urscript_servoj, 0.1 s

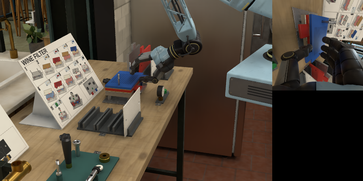R joints -21 57 -41 134 144 75 -150, 691 -54 108, 78 25 -57, 54 18 82, 26, tips 0 -29 175, 30 23 178, 0 21 178, -30 22 178. Torso joints 630. Camera -209 1205 684, 54 -74 -39, -81 -58 -2
servoj([-0.3666, 0.9931, -0.7096, 2.3408, 2.5114, 1.3008, -2.6214])
rq_move(211)
set_thumb([0.000, -0.029, 0.175])
set_index([0.030, 0.023, 0.178])
set_middle([0.000, 0.021, 0.178])
set_ring([-0.030, 0.022, 0.178])
set_torso([0.630])

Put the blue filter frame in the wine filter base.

servoj([-0.4096, 0.8937, -0.7796, 2.3532, 2.3733, 1.1505, -2.5446])
set_thumb([0.000, -0.027, 0.175])
set_middle([0.000, 0.022, 0.178])
set_ring([-0.030, 0.023, 0.178])
